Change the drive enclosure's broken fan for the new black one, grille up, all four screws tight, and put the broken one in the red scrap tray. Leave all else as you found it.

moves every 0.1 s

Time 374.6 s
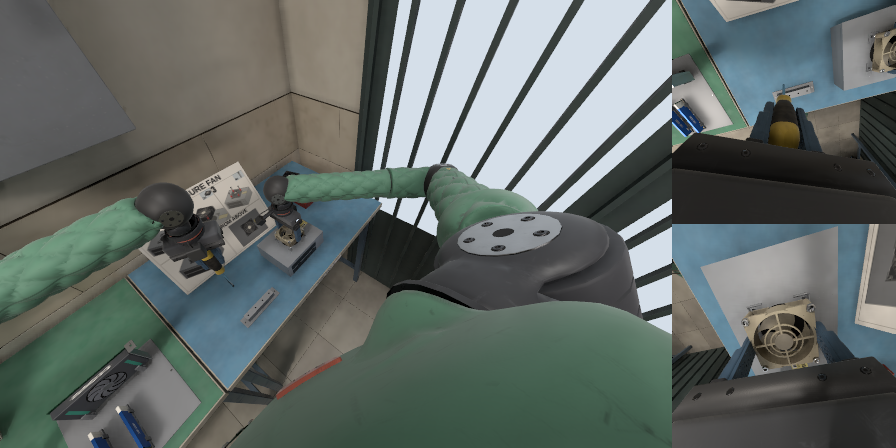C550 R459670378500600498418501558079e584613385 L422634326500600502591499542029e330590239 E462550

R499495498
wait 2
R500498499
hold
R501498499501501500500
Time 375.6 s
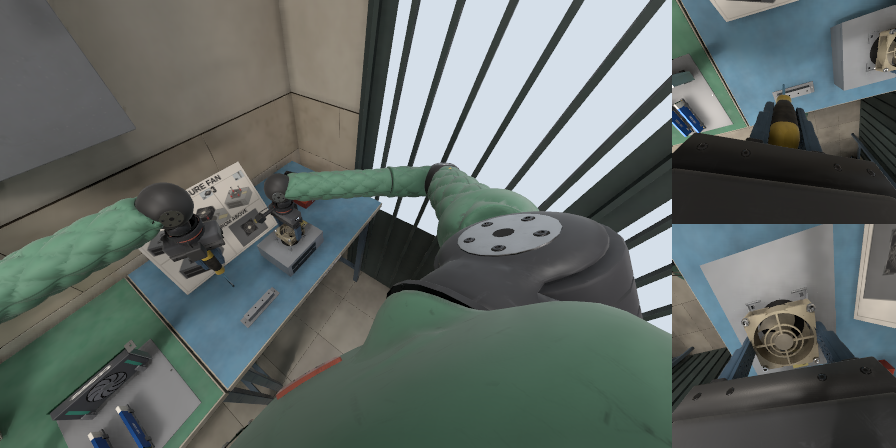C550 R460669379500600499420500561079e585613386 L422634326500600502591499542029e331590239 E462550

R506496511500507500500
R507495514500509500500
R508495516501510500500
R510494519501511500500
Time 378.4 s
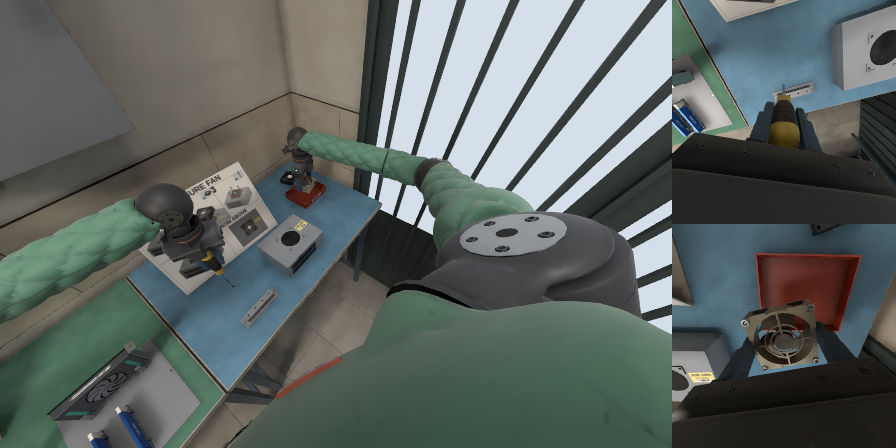C550 R466668448499600501539500592079e579611388 L422634325500600502591499542029e330590238 E462550

R496502523501512500500
R496504520500512500500
R498507516500510500500
R498510511501507500500
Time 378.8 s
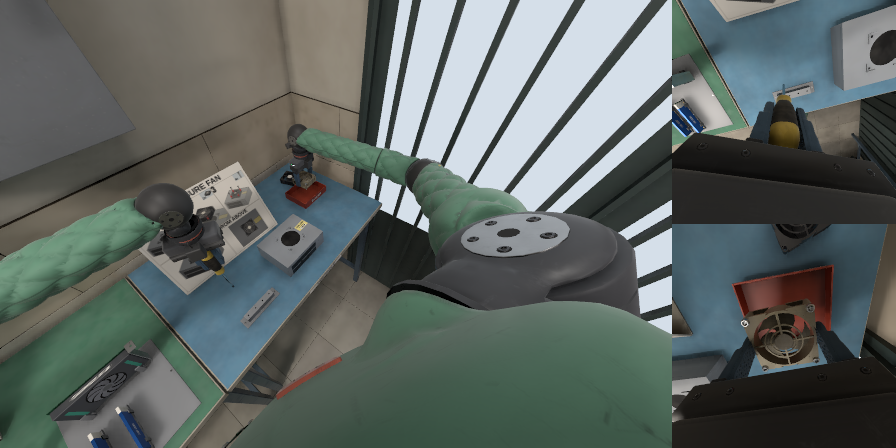C550 R465671457499600500554500584079e572612389 L422634325500600502591499542029e331590238 E462550

R498512507501504500500
R499512503
R500512500500501500500
R500510498
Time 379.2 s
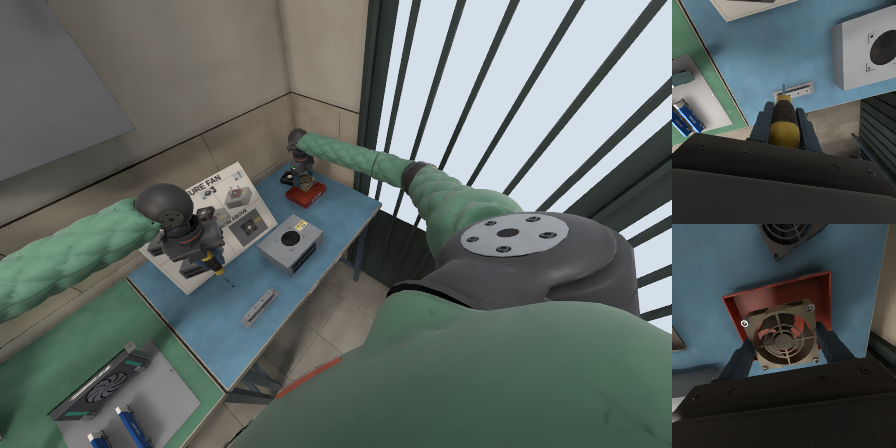C550 R464677459500600501557500582079e570614388 L422634325500600502591499542029e331590238 E462550

R500506498
R500502499
R500499499
hold
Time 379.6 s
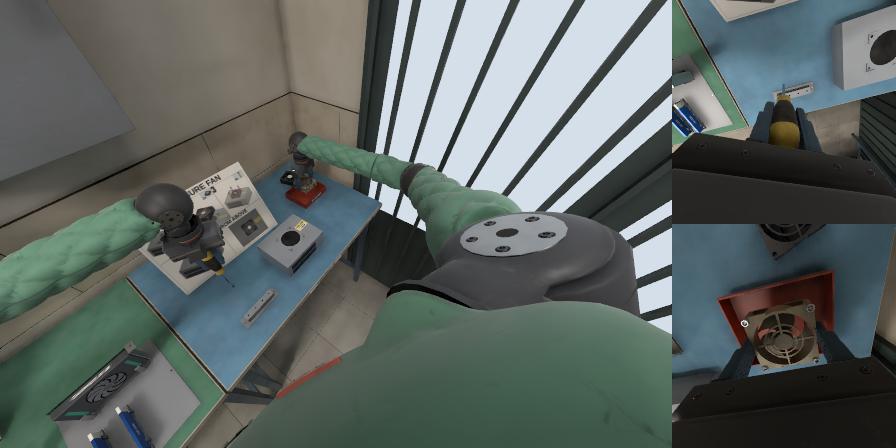C550 R464680459500600501557500582079e569615388 L422634325500600502591499542029e331590238 E462550

hold
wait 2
R500500499
R500504499
R500508498
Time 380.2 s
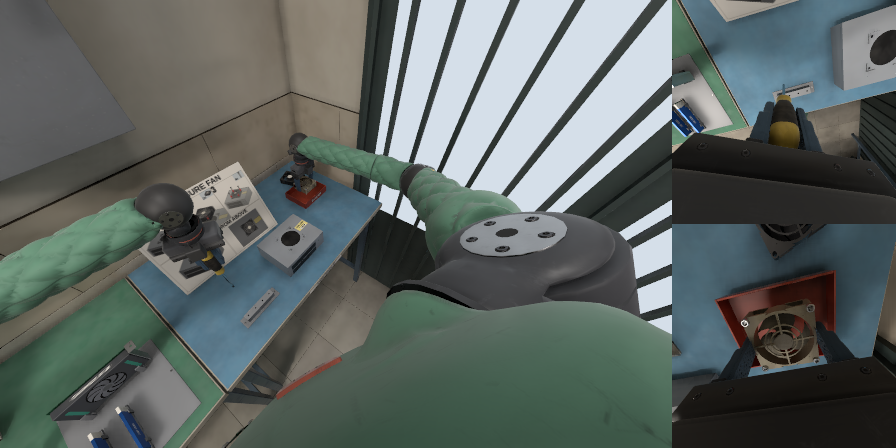C550 R464681459500600501557500582079e569616388 L422634325500600502591499542029e330590238 E462550

R500509498
R500511499e488504501
R500511499
R500509499
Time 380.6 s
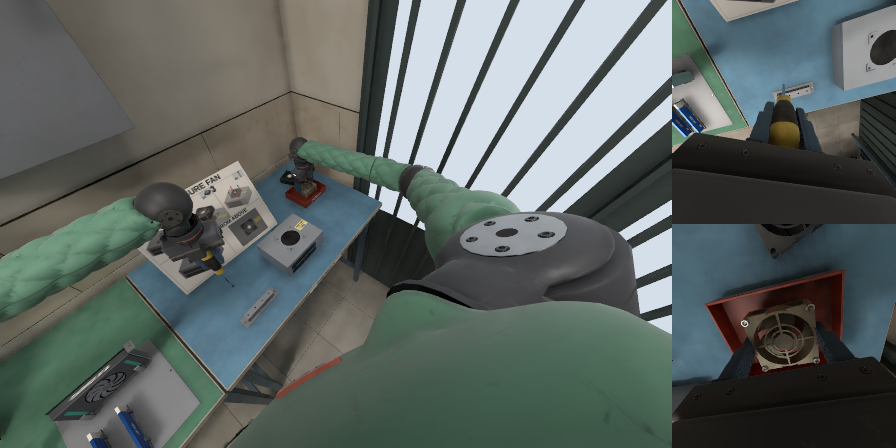C550 R464686459500600501557500582079e568616387 L422633325500600502591499542029e330590239 E462550

R500505498
hold
R500499499
R500498499
hold
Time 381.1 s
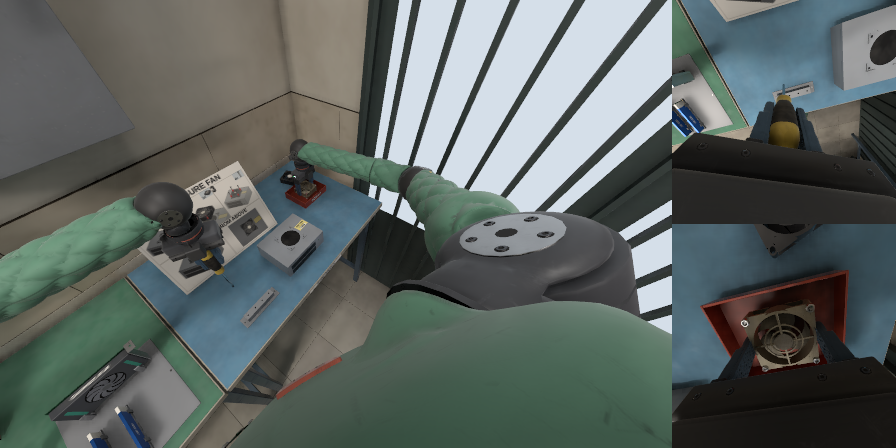C550 R464688459500600501557500582079e568617387 L422633325500600502591499542029e330590239 E462550

hold
R500500499
R500502499
R500502498
R500502498
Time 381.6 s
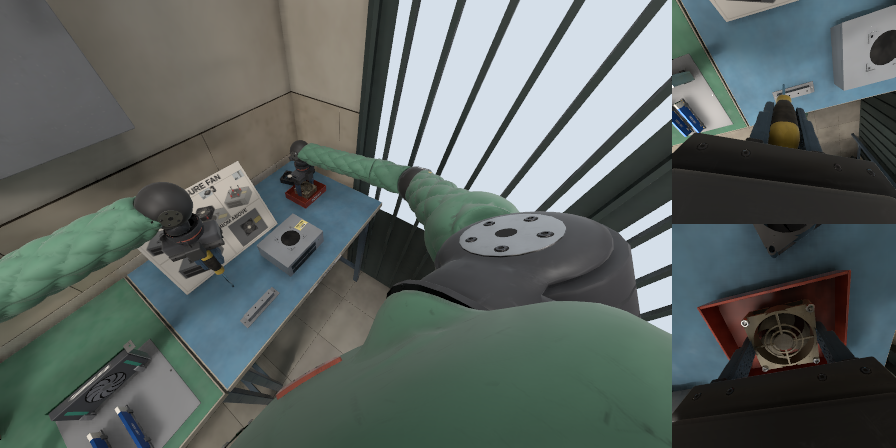C550 R464689459500600501557500582079e568618387 L422633325500600502591499542029e330590239 E462550

R500502498
R500502499
R500502499
R500503498
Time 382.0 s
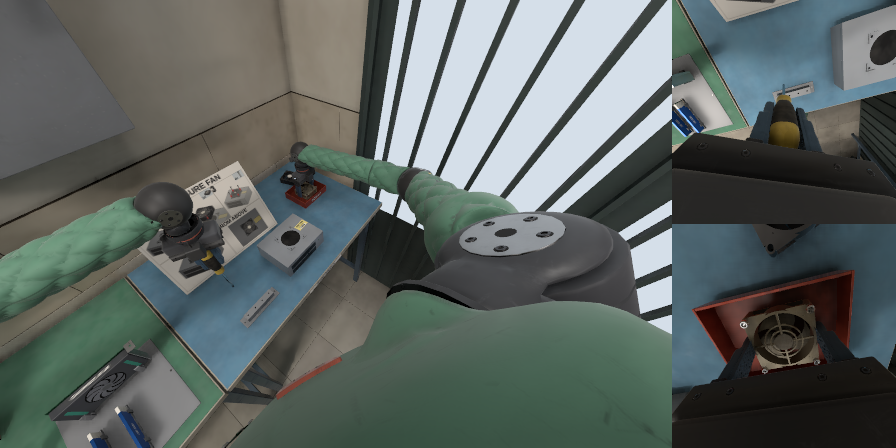C550 R464691460500600501557500582079e567618386 L422633325500600502591499542029e330590239 E462550

R499502498
R499502498
R500502498
R500498498
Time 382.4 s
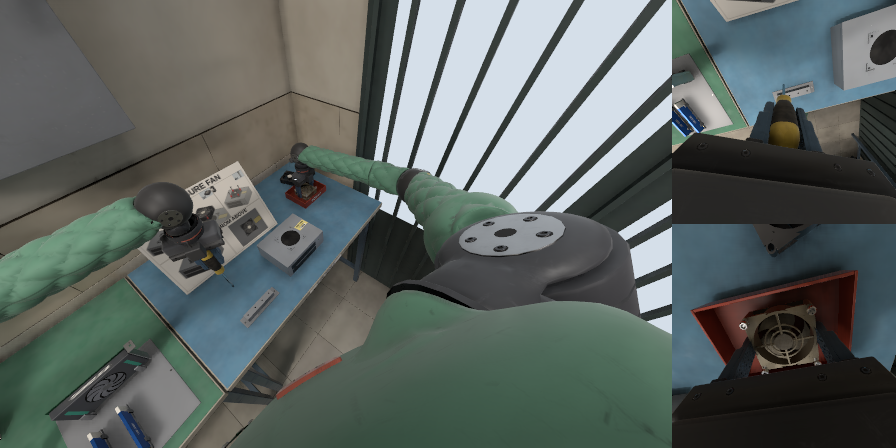C550 R464692460499600500557500582079e567619387 L422633326500600502591499542029e330590239 E462550

hold
hold
hold
hold
hold
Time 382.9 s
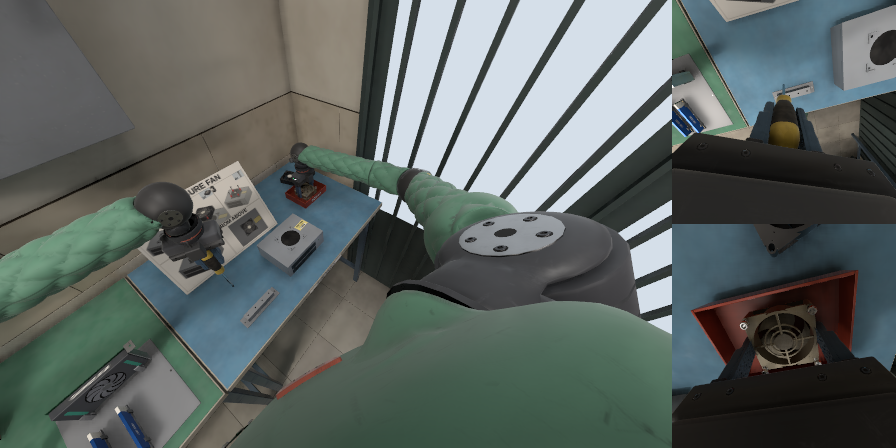C550 R464692459499600501557500582079e567619386 L422633325500600502591499542029e330590239 E462550

R500498498500500500525
hold
hold
hold
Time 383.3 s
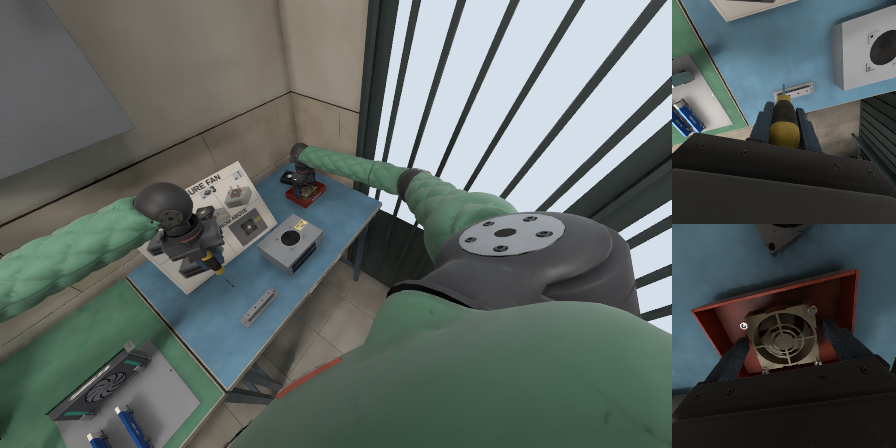C550 R464692459499600501557500582104e567619386 L422633325500600502591499542029e330590239 E462550

R500497499
R500494499
R500489499
R500481499
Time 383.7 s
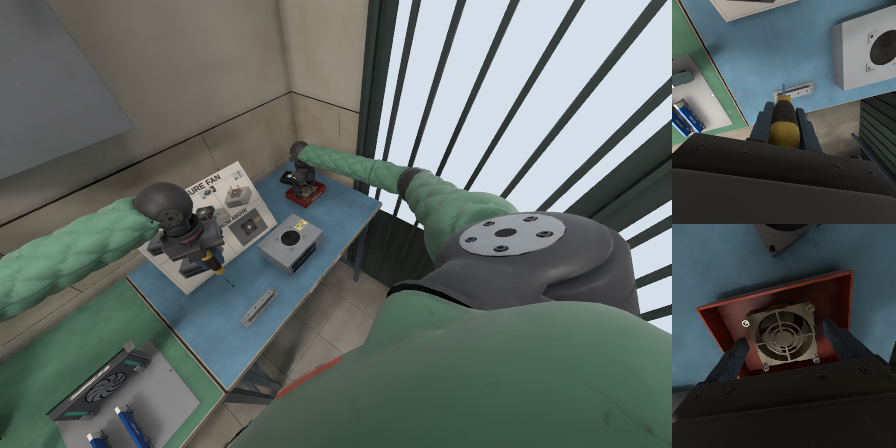C550 R464689459499600501557500582104e568618386 L422633325500600502591499542029e331590239 E462550

R500475499
R499472501500499500500
R495475505500498500500
R489483511500496500500
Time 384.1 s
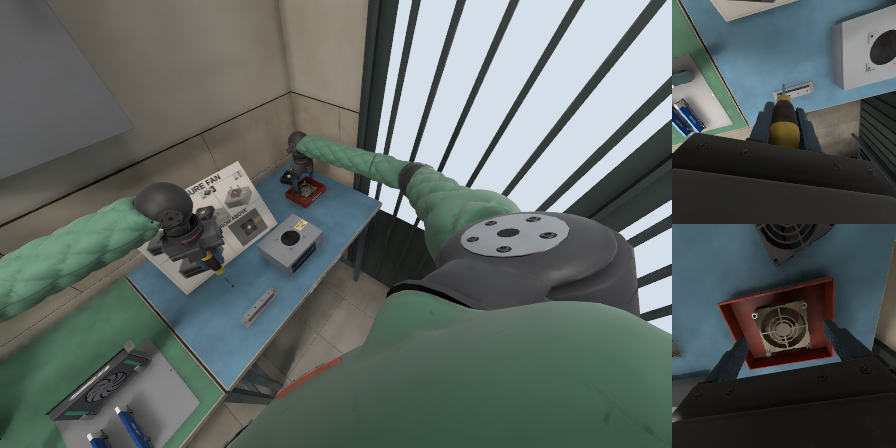C550 R462679462499600501555500583104e568615388 L422633325500600502591499542029e330590239 E462550

R484491516500494500500
R480496520500493500500
R479499521501493500500
R479498521501493500500
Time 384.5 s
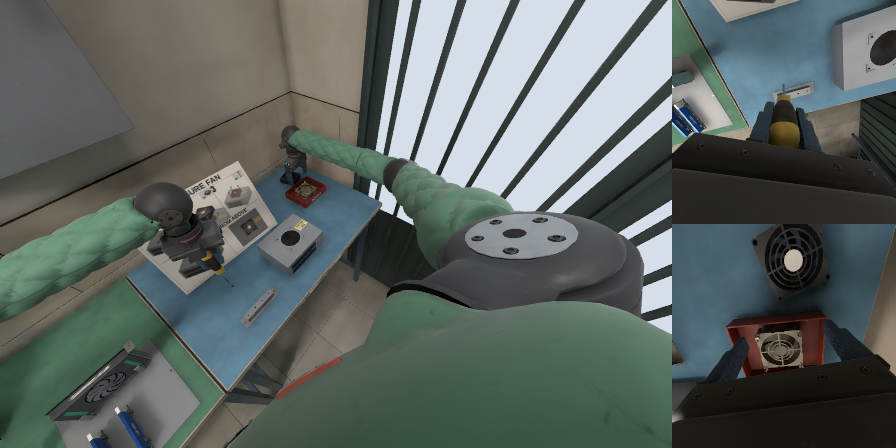C550 R454679470499600500547500588104e556613391 L422633325500600502591499542029e331590238 E462550

R480497521501492500500
R479497522501492500500
R479498521501492500500
R481499519500493500500
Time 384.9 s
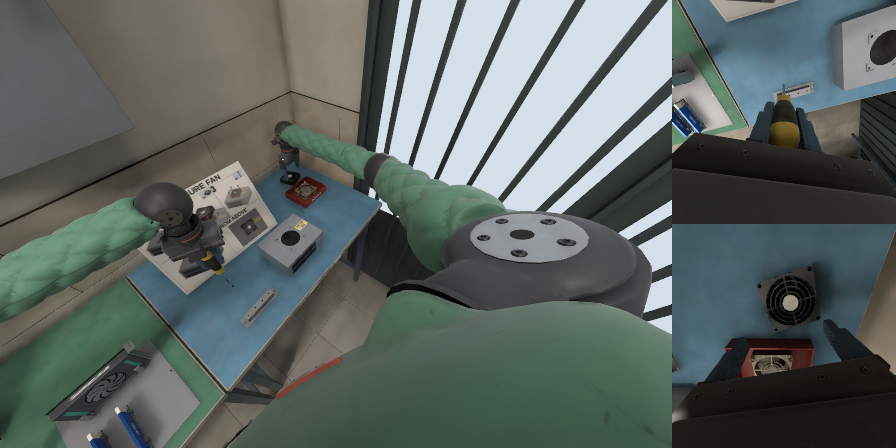C550 R445679480499600500536500593104e540609392 L422633325500600502591499542029e331590239 E462550

R483498517500494500500
R488498511501496500500
R493498506501497500500
hold
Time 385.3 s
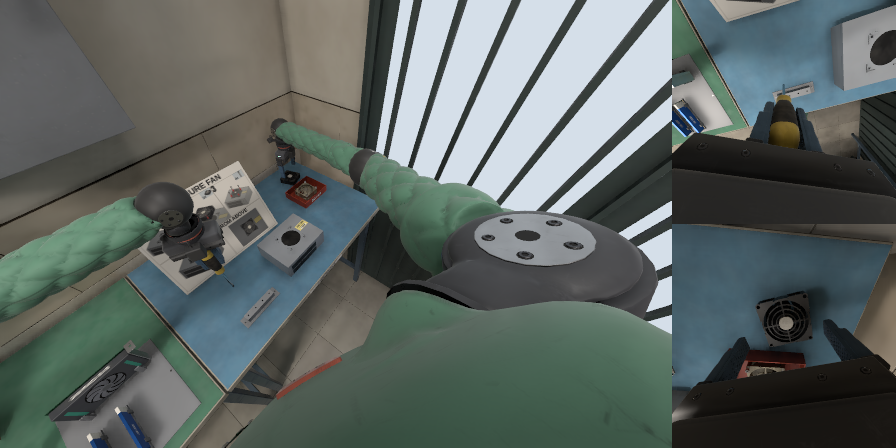C551 R441679485499600500530501595104e528606392 L422633325500600502591499542029e331590239 E462550

R500497499
hold
hold
R500501498
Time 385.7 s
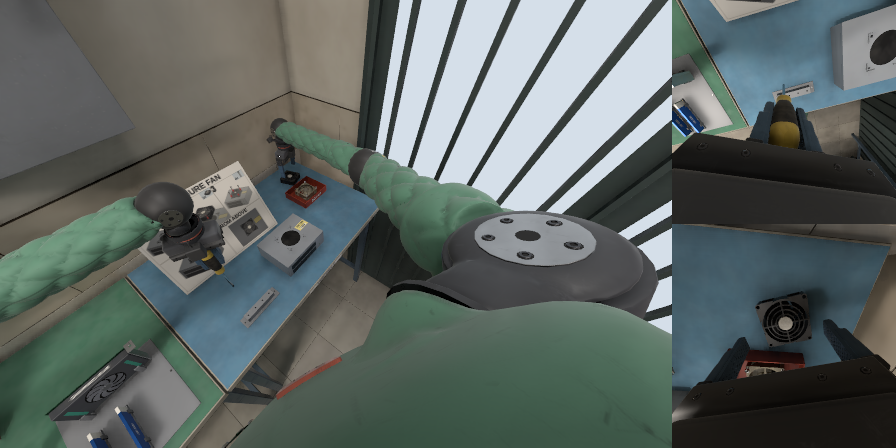C550 R441679485499600500530500595104e527606392 L422633325500600502591499542029e331590239 E462550

R500505498
R500509498
R500511499
R501513499
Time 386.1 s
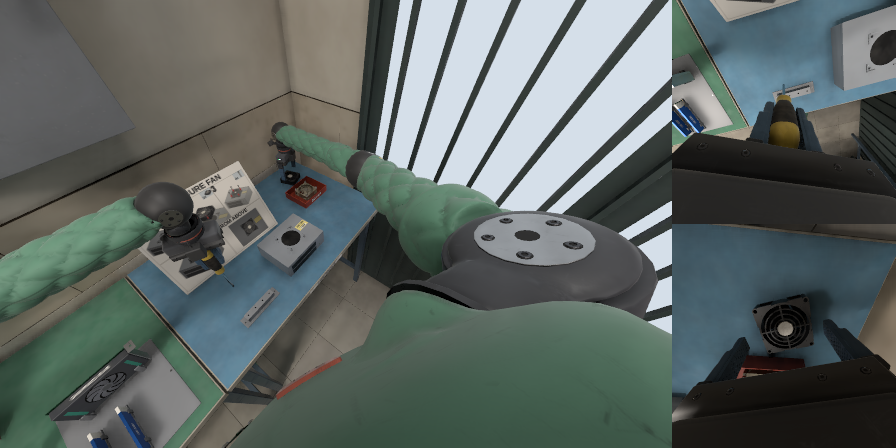C550 R441684486499600500530500595104e525607391 L422633325500600502591499542029e331590239 E462550

R501514498
R502514498
R501511498
R500509498
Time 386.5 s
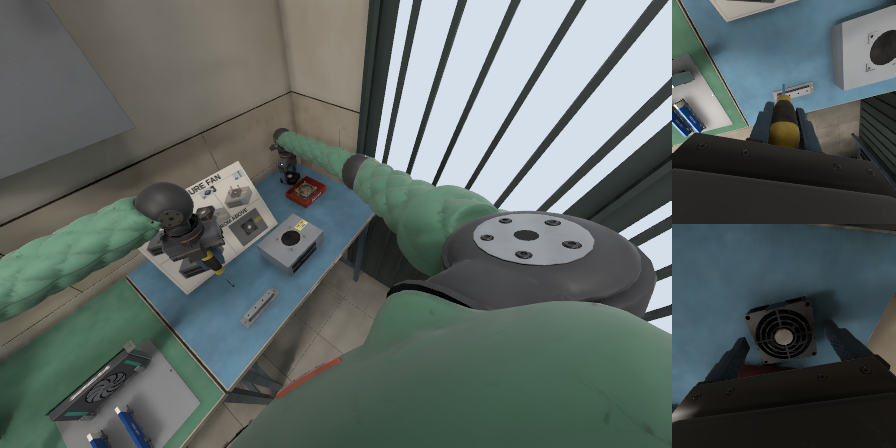C551 R441691486499600500530500595104e522609390 L422633325500600502591499542029e331590239 E462550

R500506497
hold
hold
R501497498
hold
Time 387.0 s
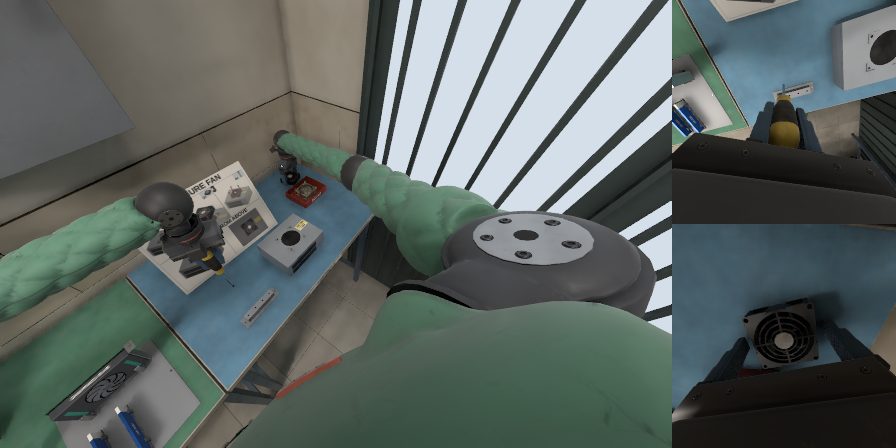C550 R442692486499600500530500595104e521609389 L422633325500600502591499542029e331590239 E462550

R500498497500501500460
R500497497500501500460
R500497498501500500460
R501497498501500500460
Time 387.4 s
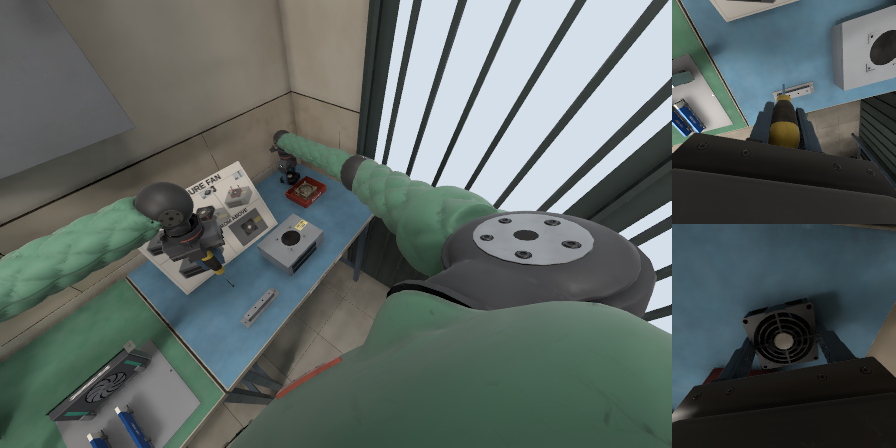C550 R441692486499600501531500595079e522609389 L422633325500600502591499542029e331590239 E462550

R501498497500500500490
R501498497500500500490
R500498497500500500490
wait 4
R501495498
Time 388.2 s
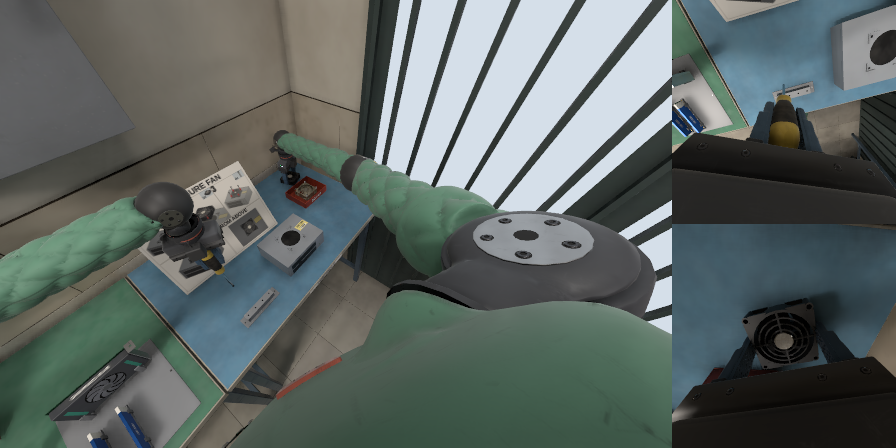C550 R441692486499600500531500595079e521609389 L422633325500600502591499542029e331590239 E462550

R501493498
R501488497e482489501
R501483497
R502477497
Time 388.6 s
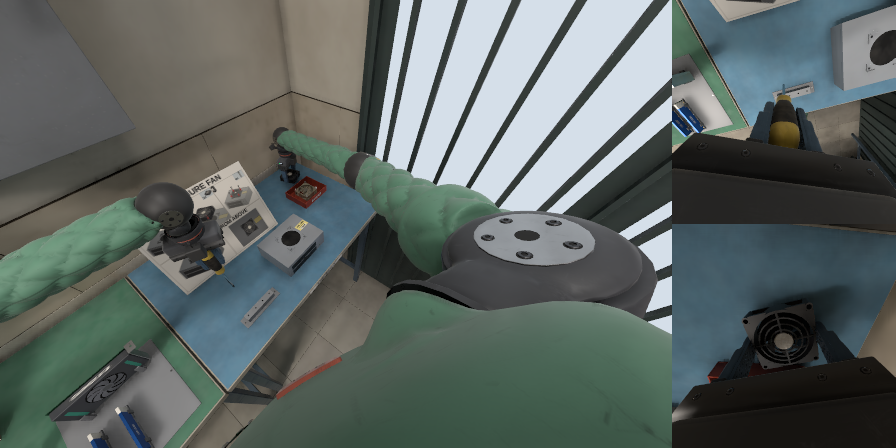C551 R442688485499600501531500595079e524608391 L422633325500600502591499542029e331590239 E462550

R502475495
R504474492
R506474486500501500500
R512479477500502500500
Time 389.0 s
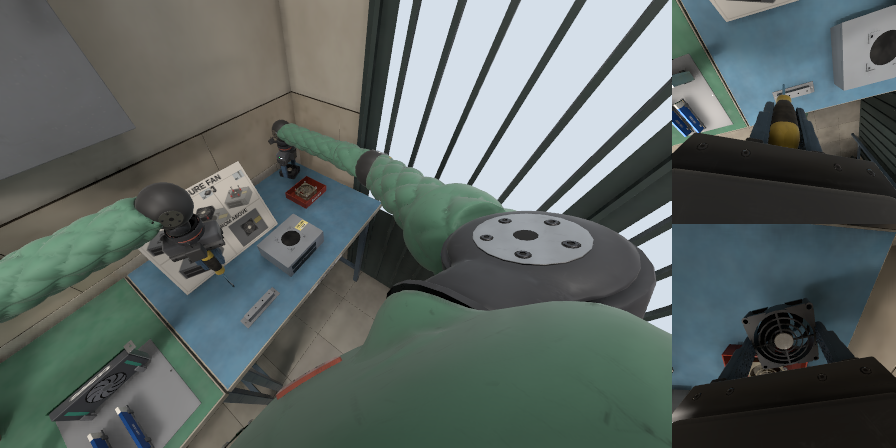C551 R444678481499600501532499595079e533607392 L422633325500600502591499542029e331590239 E462550

R515485470500503500500
R519489466499503500500
R519490464499503500500e530507498
R519491464499503500500
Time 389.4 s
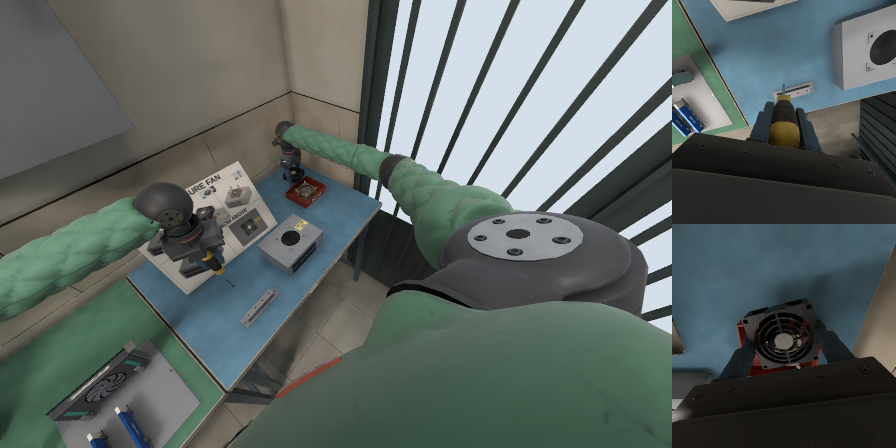C550 R451673468500600501536499593079e552610392 L422633325500600502591499542029e331590239 E462550

R518492463499504500500
R519491463499504500500
R519492463499503500500
R520492464500503500500
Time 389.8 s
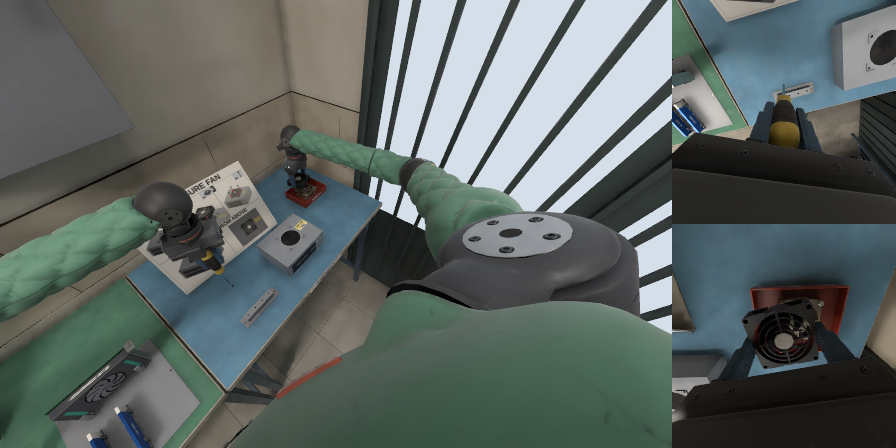C550 R459670453499600501541499591079e568612390 L422633325500600502591499542029e331590239 E462550

R520491464500504500500
R520492464499504500500
R519492464499503500500e523499494
R517492464500503500500
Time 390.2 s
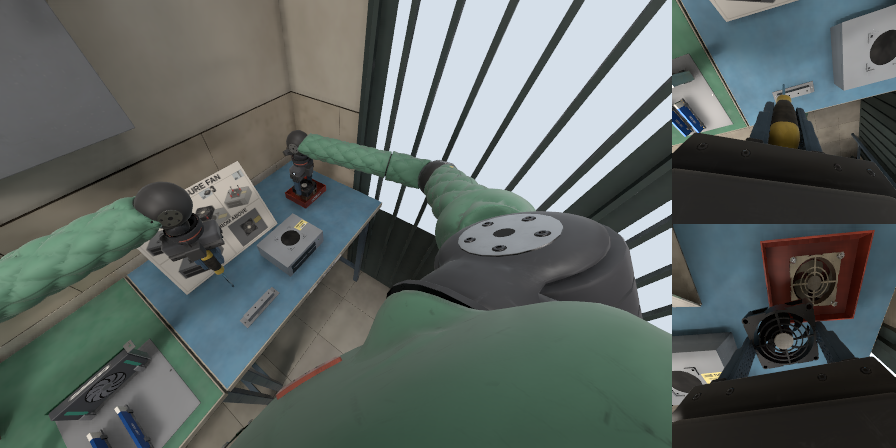C550 R468667438499600502545499589079e582612387 L422633325500600502591499542029e330590239 E462550

R514492463500503500500
R508494462499503500500
R500495462499503500500
R494498461499503500500
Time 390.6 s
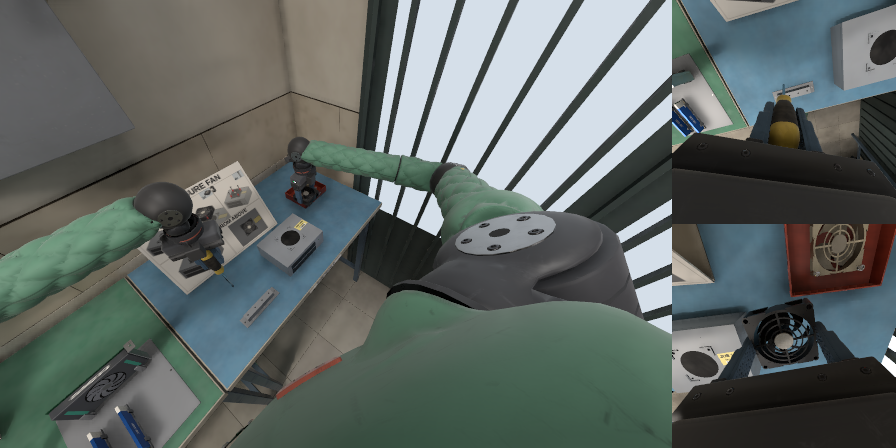C550 R470666423499600501549499587079e590612384 L421633326500600502591499542029e330590239 E462550

R491500460500503500500
R489500460
R489499460500502500500
R489499459499503500500
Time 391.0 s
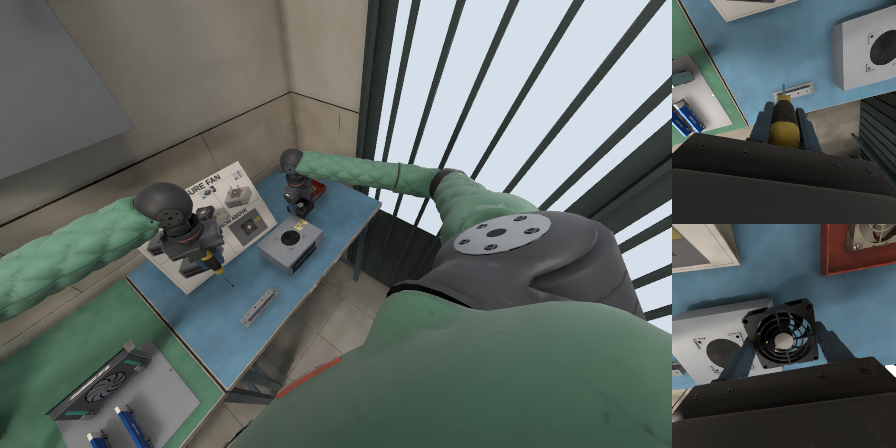C550 R465666406499600501553499585079e590616382 L422633326500600502591499542029e330590239 E462550

R490499460
R490499460500502500500e487510499
R489499461500503500500
R489499462500503500500
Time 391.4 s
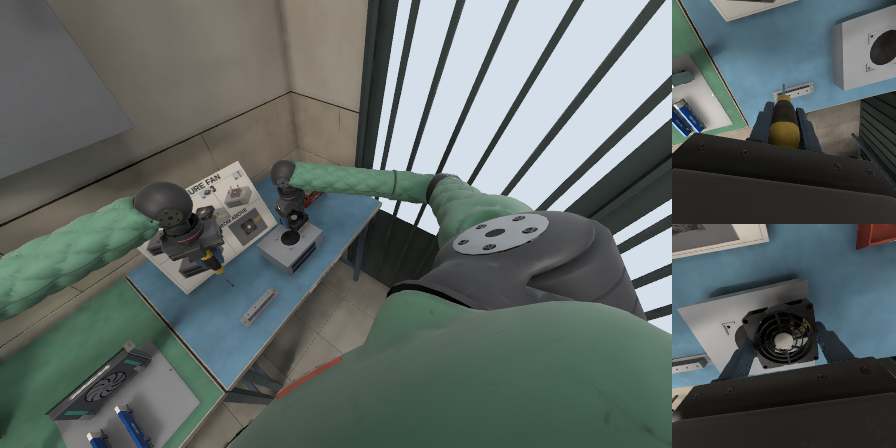C550 R461666390499600501556500583079e588619381 L422633326500600502591499542029e330590239 E462550

R491500464
R493501470500501500500
R494502477500502500500
R496505485
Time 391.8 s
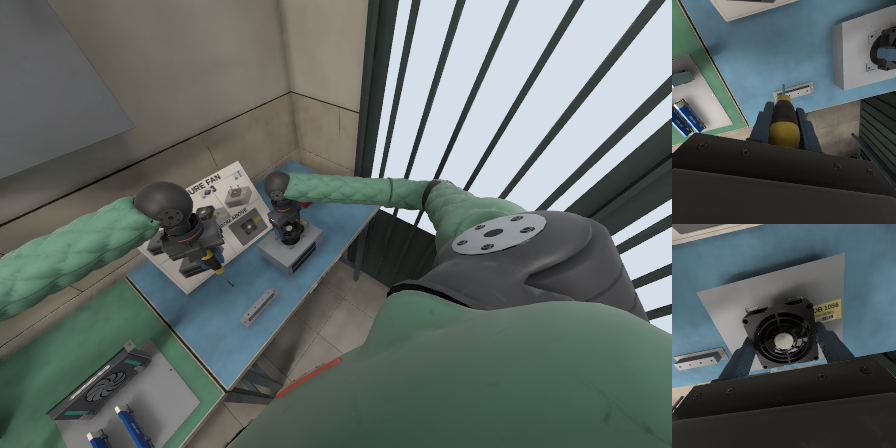C550 R458668379499600501558499581079e584624379 L422633326500600502591499542029e330590239 E462550

R498508491
R499508496
R500505498
R500501499
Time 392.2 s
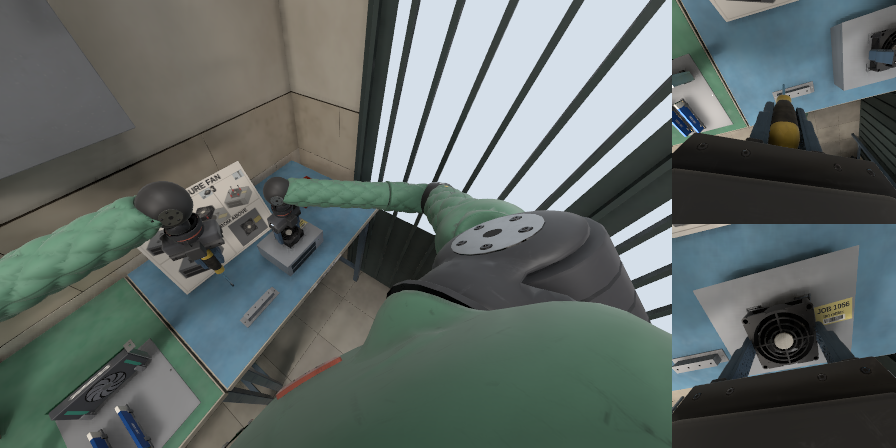C550 R458671377499600501558500581079e584626378 L422633326500600502591499542029e330590239 E462550

hold
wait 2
R501498499
R501499499500501500500
R501500499
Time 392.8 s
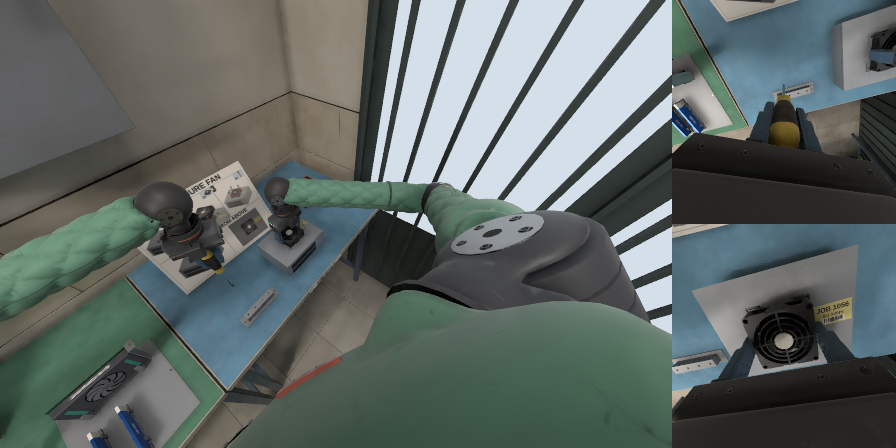C550 R458671378499600501558500581079e584626378 L422633326500600502591499542029e330590239 E462550

R500500499
R500500499
R500501498
R500501498
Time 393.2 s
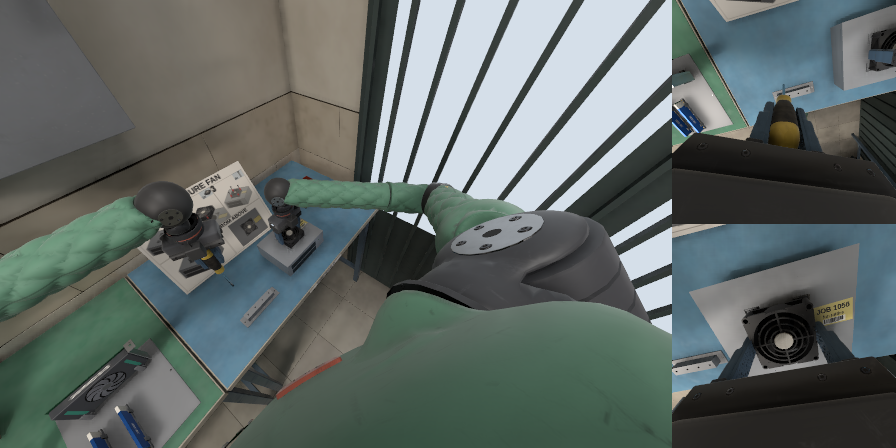C550 R458672378499600501559500581079e584626378 L422633326500600502591499542029e330590239 E462550

hold
R500500499
R500501499
R500501499
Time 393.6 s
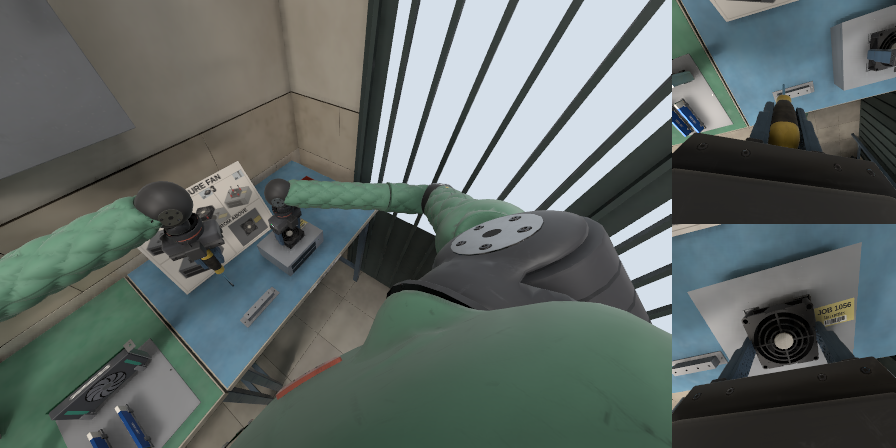C550 R458673378499600501559500581079e584626378 L422633326500600502591499542029e330590240 E462550

R500502499
R500503499
R500498499
hold
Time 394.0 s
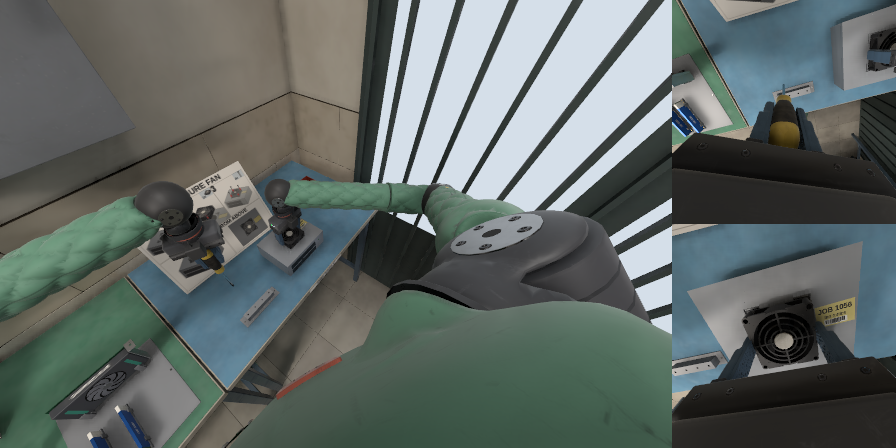C550 R458673378499600501559500581079e584626378 L422633326500600502591499542029e330590240 E462550

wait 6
R500498498
hold
R500499498
hold
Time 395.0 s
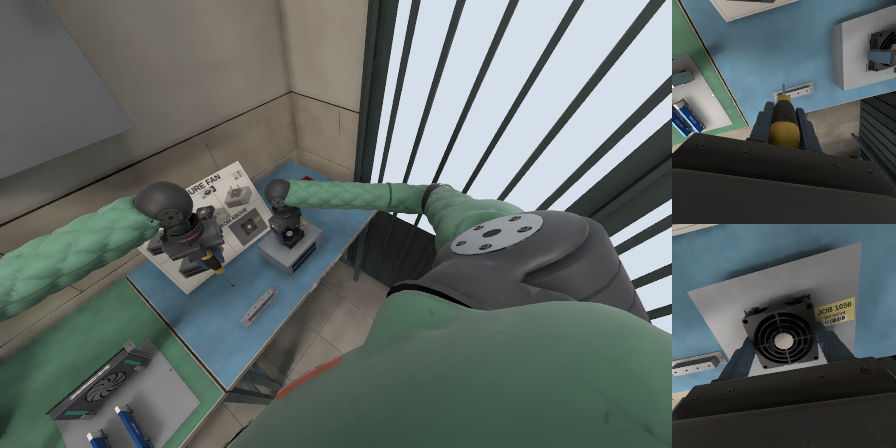C550 R458673377499600501559500581079e584626378 L422633326500600502591499542029e330590239 E462550

R500500498
R500500499
R500500499
R500501499
hold
R500502499
